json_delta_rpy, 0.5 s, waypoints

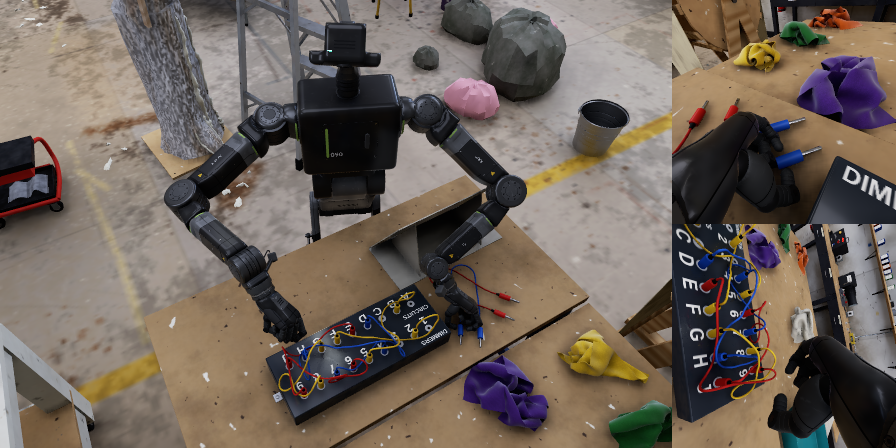R 581 -217 219, 38 -18 -91, 43 90 0, 17, tips 17 25 106, 17 69 108, 7 44 74, -10 40 66, -21 39 59. L 485 295 -3, 49 -11 -87, -22 -97 0, 14, tips 17 -26 106, 17 -67 108, 7 -43 75, -10 -41 66, -22 -39 60. Base. Camera 1167 -92 1365, -64 2 -77, 7 100 -3

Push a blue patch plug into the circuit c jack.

{"right": {"position": {"x": -0.1, "y": -0.1, "z": 0.2}, "grip": 0.18, "thumb": {"thumb_x": 0.4, "thumb_y": -0.7, "thumb_z": 0.7}, "index": {"index_x": 0.5, "index_y": 0.3, "index_z": 0.1}, "middle": {"middle_x": 0.0, "middle_y": 0.1, "middle_z": -0.4}, "little": {"little_x": -0.2, "little_y": 0.1, "little_z": 0.1}}, "left": {"position": {"x": -0.6, "y": -0.4, "z": -0.3}, "rotation": {"roll": 0.0, "pitch": 0.1, "yaw": -0.1}, "grip": 0.05, "thumb": {"thumb_x": 0.0, "thumb_y": -5.0, "thumb_z": 0.0}, "index": {"index_x": 0.5, "index_y": 9.4, "index_z": 0.2}, "middle": {"middle_x": 0.0, "middle_y": -0.7, "middle_z": 0.6}, "ring": {"ring_x": 0.0, "ring_y": 0.0, "ring_z": 0.1}, "little": {"little_x": 0.2, "little_y": 0.0, "little_z": 0.0}}, "base": {"forward": 0.0, "left": -0.1, "turn_left": 0.0}}
